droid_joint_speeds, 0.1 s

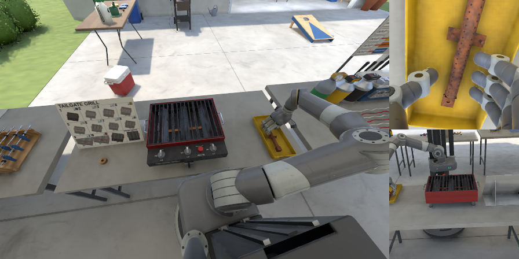R joints 99 65 65 90 -84 81 -134, 377 -513 43, 0 3 -100, -1 100 3, 49, tips 0 -36 176, 30 36 178, 0 37 178, -30 37 178. Torso joints 657. Base. Head -15 55. Camera 10 138 776, 55 -15 -82, -26 -97 0

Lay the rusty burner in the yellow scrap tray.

[0.06, -0.21, 0.16, -0.02, 0.10, 0.24, -0.15, 0.57, 0.000, -0.057, 0.000, 0.000, 0.055, 0.000, 0.000, 0.057, 0.000, 0.000, 0.056, 0.000, -0.023, 0.000, 0.000, 0.00, 0.00, 0.00]
